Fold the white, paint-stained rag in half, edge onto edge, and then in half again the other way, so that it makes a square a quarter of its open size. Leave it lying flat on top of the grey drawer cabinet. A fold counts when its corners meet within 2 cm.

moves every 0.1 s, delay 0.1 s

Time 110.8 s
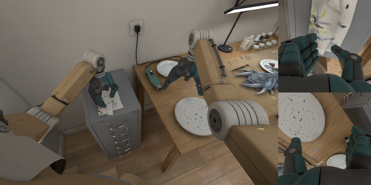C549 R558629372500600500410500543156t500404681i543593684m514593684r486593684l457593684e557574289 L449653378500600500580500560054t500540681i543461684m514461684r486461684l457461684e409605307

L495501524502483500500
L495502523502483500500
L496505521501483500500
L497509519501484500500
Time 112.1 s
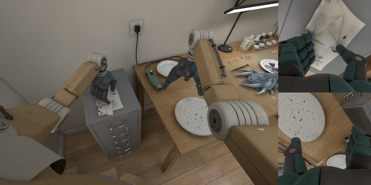C549 R558629372500600500410500543156t500404681i543593684m514593684r486593684l457593684e557574289 L447666392501600501553499585073t500551681i543452684m514452684r486452684l457452684e417603313

L500500498
Ll500499500
L500501498
Li500499499
Lm500499499r500499499
Ll500499499
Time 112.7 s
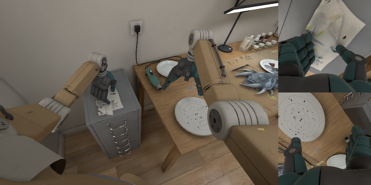C549 R558629372500600500410500543156t500404681i543593684m514593684r486593684l457593684e557574289 L447666392500600501553499585074t500551681i543452683m514452683r486452683l457452683e417603314

hold
L500500498501500500500t500500499i500499500m500499500r500499500l500499500
L500500498501503500500
L500501497500507500500
L499501497500512500500
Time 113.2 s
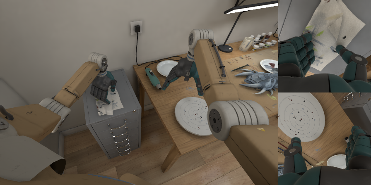C549 R558629372500600500410500543156t500404681i543593684m514593684r486593684l457593684e557574289 L447666392500600501556499583074t500551680i543452683m514452683r486452683l457452683e418603314

L498501497501516500500m500499501r500499501l500499501
L497501497501518500500i500499501
L497501496501518500500
L497501496501518499500
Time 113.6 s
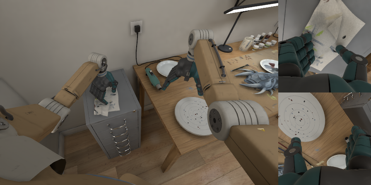C549 R558629372500600500410500543156t500404681i543593684m514593684r486593684l457593684e557574289 L446666392500600501574500567074t500551680i543451683m514451683r486451683l457451683e417604313

L497501496501518499500
L497501496501518500500
L497501496501518500500
L496501496501519499500l500501500
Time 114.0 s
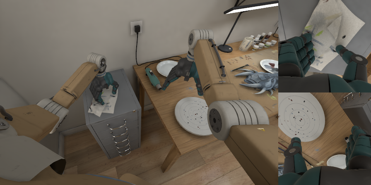C549 R558629372500600500410500543156t500404681i543593684m514593684r486593684l457593684e557574289 L445666391500600500589500545075t500551680i543451684m514451684r486451684l457451684e416604313

L496500496501519499500m500501500r500501500
L496501496501518499500
L496501495500518499500i500501500
L495501495500518499500
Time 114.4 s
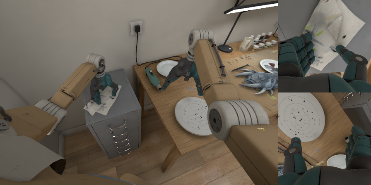C549 R558629372500600500410500543156t500404681i543593684m514593684r486593684l457593684e557574289 L444666390500600500599500516074t500551680i543452684m514452684r486452684l457452684e414604312

L495500495501518499500
L496500495501518499500
L496501495500518499500i500499500
L496501495500518499500
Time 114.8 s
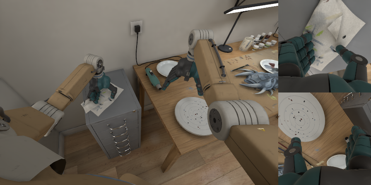C549 R558629372500600500410500543156t500404681i543593684m514593684r486593684l457593684e557574289 L442666388500600500600500492074t500551680i543452684m514452684r486452684l457452684e412604310

L495501494500518499500
L495501494500518499500
L495501494500519499500m500499500r500499500l500499500
L495500494500519499500
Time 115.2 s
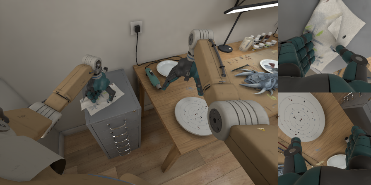C549 R558629372500600500410500543156t500404681i543593684m514593684r486593684l457593684e557574289 L440666387500600500594500465073t500551680i543452684m514452684r486452684l457452684e409604309

L494501494500518499500t500500501
L495501495500515499500
L497500496500511499500
L498501497500507500500
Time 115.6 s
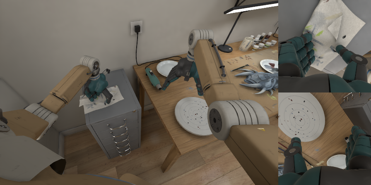C549 R558629372500600500410500543156t500404681i543593684m514593684r486593684l457593684e557574289 L438666385500600501583500444074t500551680i543452683m514452683r486452683l457452683e407604307

hold
hold
hold
L497488497499496497500t500495500i500505500m500505500r500505500l500505500
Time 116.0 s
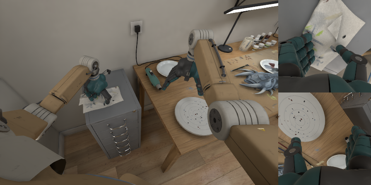C549 R558629372500600500410500543156t500404681i543593684m514593684r486593684l457593684e557574289 L438666385500600500580500440074t500551681i543452683m514452683r486452683l457452683e407604307

L494475496499492494500
L490469496499488492500t500495500i500505500m500505500r500505500l500505500
L486472496499485490500t500495499i500502500m500502500r500502500l500502500
L482480497499485489500t500485497i500506499m500506499r500506499l500506499
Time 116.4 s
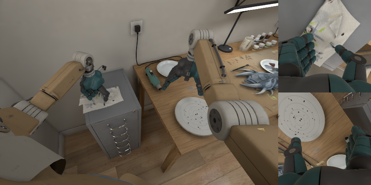C549 R558629372500600500410500543156t500404681i543593684m514593684r486593684l457593684e557574289 L435657384510600499587491452066t500547681i543456684m514456684r486456684l457456684e395595306

L479489496498485489500t500497500i500501500m500501500r500501500l500501500
L477493497498484489500t500502500
L476494498498484489500t500505501
L476496497499484490500
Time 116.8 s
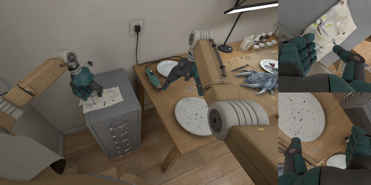C549 R558629372500600500410500543156t500404681i543593684m514593684r486593684l457593684e558574289 L425653383527596501594473477060t500544680i543458683m514458683r486458683l457458683e382586302

L476499495499484490500
L476500494499484490500
L475501494499484489500
L476503494499484489500
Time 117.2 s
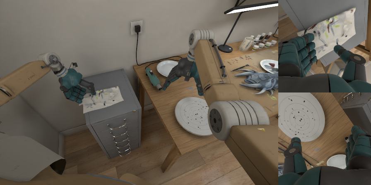C549 R558629372500600500410500543156t500404681i543593684m514593684r486593684l457593684e558574289 L416653382540592506592461498062t500545680i543458684m514458684r486458684l457458684e373578296

L477505493499485490500
L479506491499486491500
L482507490499487492500
L486507492499489494500
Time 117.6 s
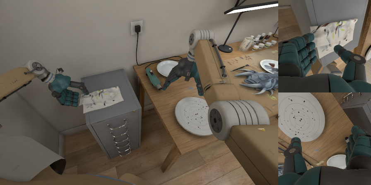C549 R559629372500600500410500543156t500404681i543593684m514593684r486593684l457593684e558574289 L406656380551585514583447519062t500545680i543458684m514458684r486458684l457458684e369575289

L490505494500493495500
L495502496500496497500
hold
hold
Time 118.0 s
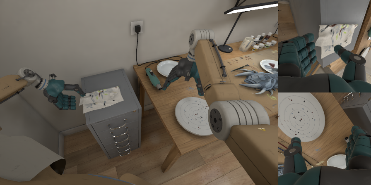C549 R559629372500600500410500543156t500404681i543593684m514593684r486593684l457593684e558574289 L403659378555582518577442528062t500545680i543458684m514458684r486458684l457458684e368575287

hold
L499500497502500496500
L497504496504500491500
L496507494506500487500
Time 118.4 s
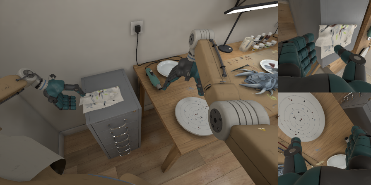C549 R559629372500600500410500543156t500404681i543593684m514593684r486593684l457593684e558574289 L402660378558579520574439527062t500545680i543458684m514458684r486458684l457458684e368577287

L496508495506500485500
L496513495506500485500
L500518497506500487500
L508519499504500492500
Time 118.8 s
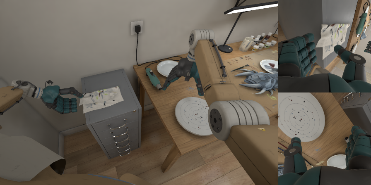C549 R559629372500600500410500543156t500404681i543593684m514593684r486593684l457593684e558574289 L400666377576560526557420520062t500545680i543458684m514458684r486458684l457458684e376587290

L516516501
L519507503
L518499504500500501500
L511496502
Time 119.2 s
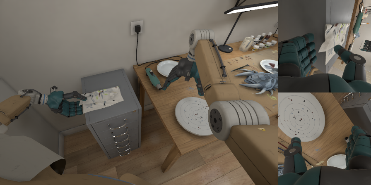C549 R559629372500600500410500543156t500404681i543593684m514593684r486593684l457593684e558574289 L407671378577557527554418519062t500545680i543458684m514458684r486458684l457458684e380592291

hold
L500497498
hold
Lt500497500i500503500m500503500r500503500l500503500
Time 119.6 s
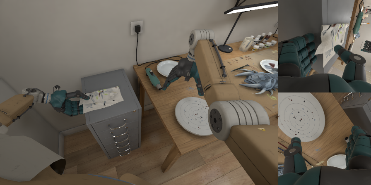C549 R559629372500600500410500543156t500404681i543593684m514593684r486593684l457593684e558574289 L408671379577558527555418519062t500545680i543458684m514458684r486458684l457458684e380592291

L500496499t500495500i500505500m500505500r500505500l500505500
L498494499500500499500i500505500m500505500r500505500l500505500
L496492499t500495500i500505500m500505500r500505500l500505500
L496491498t500495500i500505500m500505500r500505500l500505500
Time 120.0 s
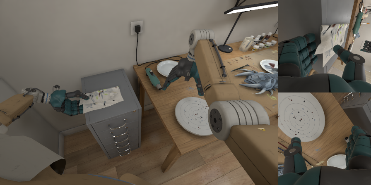C549 R558629372500600500410500543156t500404681i543593684m514593684r486593684l457593684e558574289 L408670379578557527554418519054t500542680i543462684m514462684r486462684l457462684e380591292

L497490497t500495500i500505500m500505500r500505500l500505500
L499491497t500495500i500505500m500505500r500505500l500505500
L499493498t500495500i500505500m500505500r500505500l500505500
L499496498t500495500i500505500m500505500r500505500l500505500
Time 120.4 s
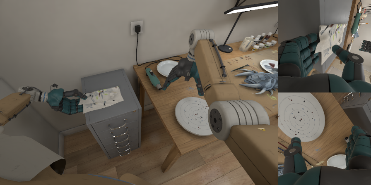C549 R559629372500600500410500543156t500404681i543593684m514593684r486593684l457593684e558574289 L406667379578557527554418519043t500537681i543468684m514468684r486468684l457468684e378590291

L498500497t500495500i500505500m500505500r500505500l500505500
L498502497t500495500i500505500m500505500r500505500l500505500
Lt500495500i500505500m500505500r500505500l500505500
L500498498t500495500i500505500m500505500r500505500l500505500
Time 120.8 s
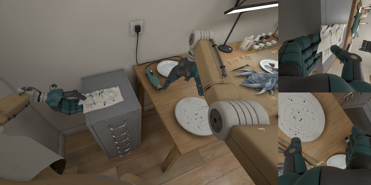C549 R559629372500600500410500543156t500404681i543593684m514593684r486593684l457593684e558574289 L405668378578557527554418519032t500532680i543474683m514474683r486474683l457474683e379590291

Lt500495500i500505500m500505500r500505500l500505500
Lt500495500i500505500m500505500r500505500l500505500
Lt500495500i500505500m500505500r500505500l500505500
Lt500495500i500505500m500505500r500505500l500505500
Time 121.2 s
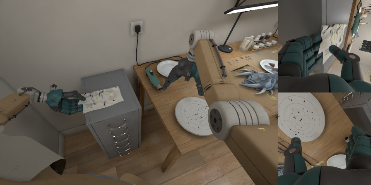C549 R559629372500600500410500543156t500404681i543593684m514593684r486593684l457593684e558574289 L405668378578557527554418519021t500527680i543480683m514480683r486480683l457480683e379590292

Lt500495500i500505500m500505500r500505500l500505500
Lt500495500i500505500m500505500r500505500l500505500
Lt500495500i500505500m500505500r500505500l500505500
Lt500495500i500505500m500505500r500505500l500505500
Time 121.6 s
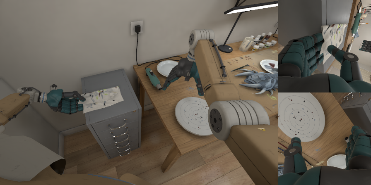C549 R559629372500600500410500543156t500404681i543593684m514593684r486593684l457593684e558574289 L405668378578557527554418519010t500522680i543486683m514486683r486486683l457486683e379590292

Lt500495500i500505500m500505500r500505500l500505500
Lt500495500i500505500m500505500r500505500l500505500
Lt500495500i500505500m500505500r500505500l500505500
Lt500495500i500499500m500505500r500505500l500505500
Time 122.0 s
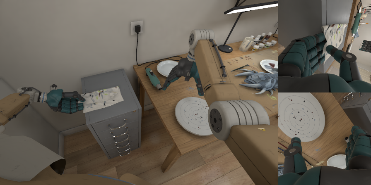C549 R559629372500600500410500543156t500404681i543593684m514593684r486593684l457593684e558574289 L405668378578557527554418519000t500517680i543492684m514492684r486492684l457492684e379590291

Lt500495500i500499500m500504500r500504500l500504500
Lt500495500m500501500
Lt500499499i500501499r500501499l500501499
Lt500494497i500504498m500504498r500504498l500504498
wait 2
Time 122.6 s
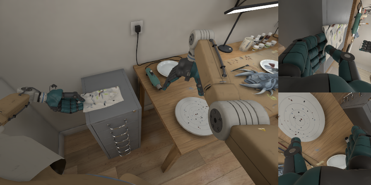C549 R559629372500600500410500543156t500404681i543593684m514593684r486593684l457593684e558574289 L405668378577557527554418519000t500514681i543494684m514493684r486494684l457494684e379590291

Li500504499m500504499r500504499l500504499
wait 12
L502489499500500501500
L502481500
L502474500500500502500
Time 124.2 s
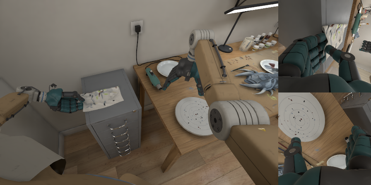C549 R559629372500600500410500543156t500404681i543593684m514593684r486593684l457593684e558574289 L405664379577559527555419520000t500514681i543494684m514494684r486494684l457494684e376588290

L501472497500500503500t500493497
L503470497499500504500t500492497i500504498m500504498r500504498l500504498
L505472496498500504500t500491497
L508477494498500504500
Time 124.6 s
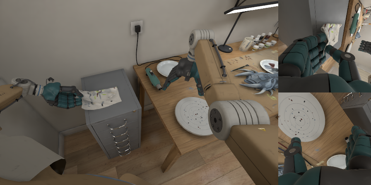C549 R559629372500600500410500543156t500404681i543593684m514593684r486593684l457593684e558574289 L406654378573564526560423521000t500514681i543494684m514494684r486494684l457494684e368577285

L509482491499500504500t500490496i500505498m500505498r500505498l500505498
L506489493500500503500t500489496
L502495496
Lt500488495
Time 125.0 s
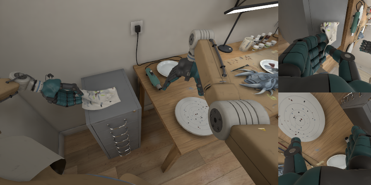C549 R559629372500600500410500543156t500404681i543593684m514593684r486593684l457593684e558574290 L409649376570567525564426522000t500514681i543494684m514494684r486494684l457494684e364571283

Lt500487495i500506498m500506498r500506498l500506498
hold
Lt500486494i500506497m500506497r500506497l500506497
Lt500485494m500507497r500507497
L502498498499500503500t500485493i500507497l500507497
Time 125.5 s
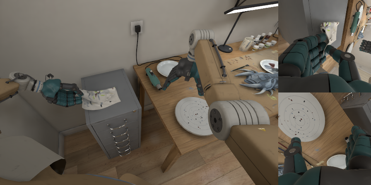C549 R559629372500600500410500543156t500404681i543593684m514593684r486593684l457593684e558574289 L409650376570567525563426522000t500514681i543495684m514494684r486495684l457495684e364571283

L504498498497499507500t500484493
L506499499495499512500
L507499499494499514500t500483493m500508497r500508497
L507499500494498515500t500482492i500508497l500508497
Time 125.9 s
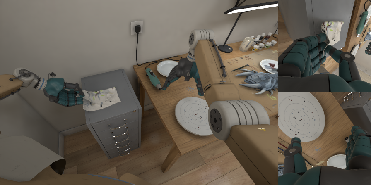C549 R559629372500600500410500543156t500404681i543593684m514593684r486593684l457593684e558574289 L411650376558578521573438528000t500514681i543495684m514495684r486495684l457495684e364568284

L507500500494498515500i500508496m500508496r500508496l500508496
L507502500494498515500t500481491
L507506499494498515500t500480491i500509496m500509496r500509496
L508510499494497514500t500480490l500509496
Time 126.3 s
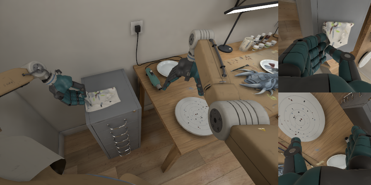C549 R558629372500600500410500543156t500404681i543593684m514593684r486593684l457593684e558574289 L413653376538591515584459535000t500514681i543495684m514495684r486495684l457495684e366571288

L508514498495497512500t500479490
L507515497496497510500
L506514497497498507500t500478489m500510495
L504508497498499504500i500510495r500510495l500510495
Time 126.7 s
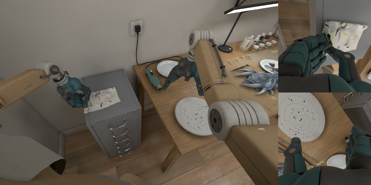C549 R558629372500600500410500543156t500404681i543593684m514593684r486593684l457593684e558574289 L416660376524597510588474541000t500514680i543495684m514495684r486495684l457495684e373583291

Lt500477488
L500498498t500476488
Lm500511495r500511495
hold
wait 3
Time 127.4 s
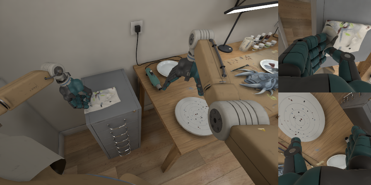C549 R558629372500600500410500543156t500404681i543593684m514593684r486593684l457593684e558574289 L416661376523597510588476541000t500513680i543495684m514495684r486495684l457495684e374584291

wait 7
L494495497501499499500
L487493495502499498500
L483495494503500497500
L482500494502500497500
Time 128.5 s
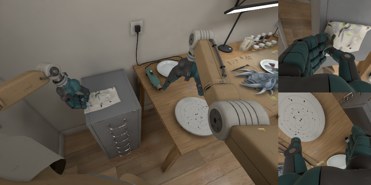C549 R558629372500600500410500543156t500404681i543593684m514593684r486593684l457593684e558574289 L411660375525596512587472541000t500513680i543495684m514495684r486495684l457495684e370579289

L485503494502500497500
L489503495
L494501496
hold
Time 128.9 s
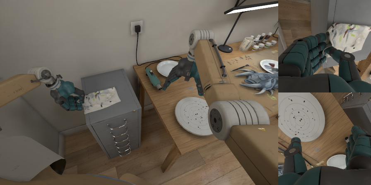C549 R559629372500600500410500543156t500404681i543593684m514593684r486593684l457593684e558574289 L406662373528595513586469540000t500513680i543495684m514495684r486495684l457495684e368576286

hold
hold
L500498499
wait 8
L498500497503501494500
L495502495506502488500
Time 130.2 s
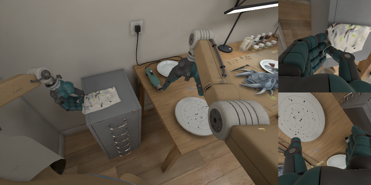C549 R558629372500600500410500543156t500404681i543593684m514593684r486593684l457593684e558574289 L407662373529595514586468540000t500513680i543495684m514495684r486495684l457495684e367576285

L492504495507502485500
L492505496507502484500
L492507496508502483500
L492508497508502484500
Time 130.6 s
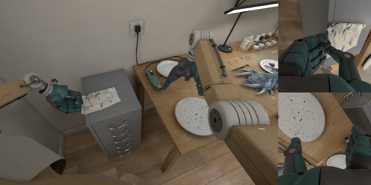C549 R559629372500600500410500543156t500404681i543593684m514593684r486593684l457593684e558574289 L404665372550584521577446533000t500513680i543495684m514495684r486495684l457495684e366577281

L493508497507502486500
L496506497506502488500
hold
L500499498501500498500
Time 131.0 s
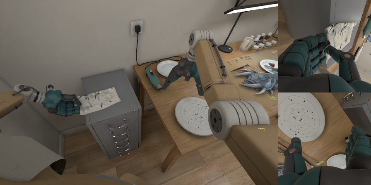C549 R559629372500600500410500543156t500404681i543593684m514593684r486593684l457593684e558574289 L401669371567570526565428526000t500513680i543495684m514495684r486495684l457495684e370583281

hold
hold
L501498498500500501500
L499498498t500481490i500506496m500506496r500506496l500506496
